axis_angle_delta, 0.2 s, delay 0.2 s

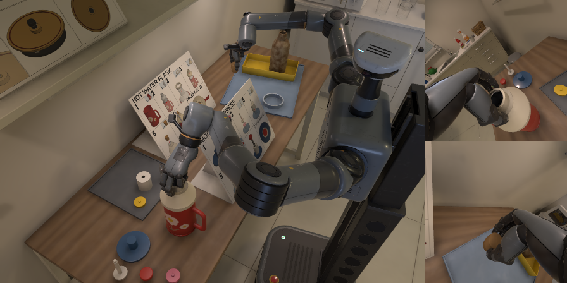R 557 -492 196, 0 0 -100, 49 -87 0, 32, tips 17 20 123, 26 69 124, 6 68 124, -14 43 56. L 523 270 239, 0 0 -100, -18 -98 0, 61, tips 17 -8 123, 27 -86 124, 6 -85 124, -13 -40 66. Base. Camera 212 836 1055, 23 -67 -71, -95 -33 0

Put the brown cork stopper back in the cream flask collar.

right position: 0.0 0.0 0.0; gripper: 1.6; thumb: 0.3 2.1 -0.5; index: -0.1 -1.2 -0.3; middle: 0.0 -0.7 -0.2; ring: 0.0 0.0 0.1
left position: 0.1 0.1 0.0; rotation: 0.07 0.13 0.99 0.6; gripper: 5.1; thumb: 0.0 -0.7 0.0; index: 0.0 0.7 0.0; middle: 0.0 0.7 0.0; ring: 0.0 0.0 0.0
